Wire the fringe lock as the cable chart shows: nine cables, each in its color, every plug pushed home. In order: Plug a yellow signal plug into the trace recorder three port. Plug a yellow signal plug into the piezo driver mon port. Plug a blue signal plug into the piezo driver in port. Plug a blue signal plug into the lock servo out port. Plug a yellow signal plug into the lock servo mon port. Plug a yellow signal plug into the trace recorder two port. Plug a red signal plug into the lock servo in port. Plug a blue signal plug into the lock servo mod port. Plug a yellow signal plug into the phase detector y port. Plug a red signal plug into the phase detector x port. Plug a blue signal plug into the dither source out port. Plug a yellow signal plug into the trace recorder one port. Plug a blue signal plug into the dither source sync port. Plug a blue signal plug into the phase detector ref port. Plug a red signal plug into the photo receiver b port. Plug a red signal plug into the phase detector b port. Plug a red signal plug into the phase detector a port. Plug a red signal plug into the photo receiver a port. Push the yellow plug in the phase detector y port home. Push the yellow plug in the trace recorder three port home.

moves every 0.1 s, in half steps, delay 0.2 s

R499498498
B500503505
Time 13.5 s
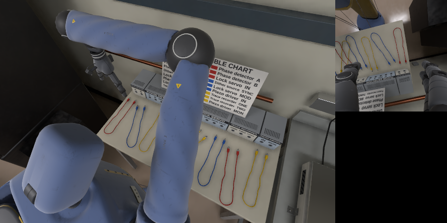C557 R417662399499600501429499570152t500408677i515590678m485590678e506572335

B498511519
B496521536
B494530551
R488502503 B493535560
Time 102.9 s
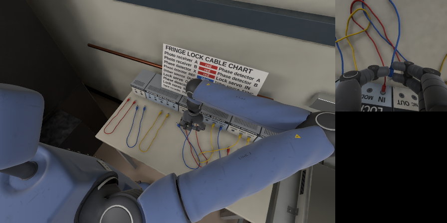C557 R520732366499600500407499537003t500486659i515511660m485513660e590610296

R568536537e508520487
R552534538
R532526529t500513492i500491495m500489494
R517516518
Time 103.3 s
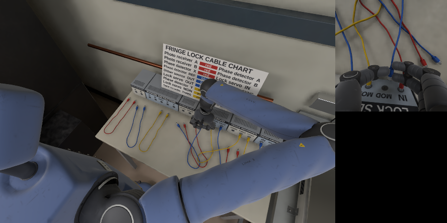C557 R536739372498600500409498541003t500486659i515511660m485513660e593613290

R506506508
Rt500514491i500490494m500488493
hold
R496500501
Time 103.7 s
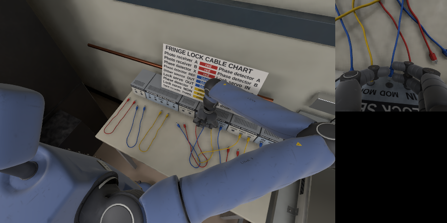C557 R540742375499600500409499541003t500486659i515511660m485513660e593616291

Rt500515491i500489494m500486493
R498498504503502498500
R499498510505504497500t500516490i500488493m500486492
R501498512502504496500
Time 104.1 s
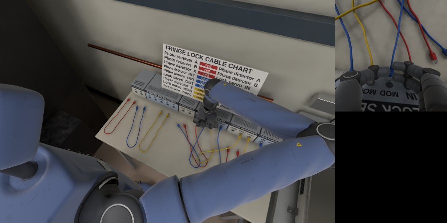C557 R540742376499600501409499541003t500486659i515510660m485513660e593616291

R502498511
R503500512
R506500516
R507500522
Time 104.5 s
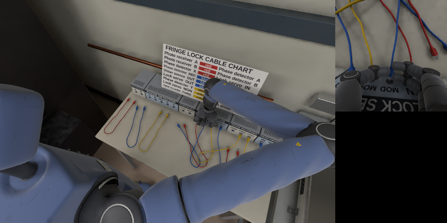C557 R541742378500600503410499543002t500486659i515510660m485513661e593616291

R508500523
R506500520
hold
hold
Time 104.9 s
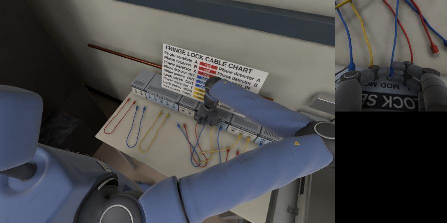C557 R542742380500600503409499542002t500486659i515510660m485513661e593616292

R501500509t500515490i500489494m500487493
R498498504t500507495i500497497m500494496
R497498502t500497499i500505500m500503499
R497496502t500494500i500508500m500506499
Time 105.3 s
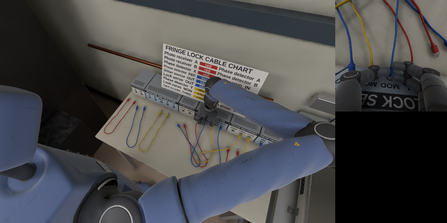C557 R542742380500600503409499542002t500486659i515510660m485512661e593617292

R494486502t500493501i500509501m500507500
R487474502t500493501i500506501m500507501
R467464508t500497500i500502500
R445462515t500500499m500503500e486480533
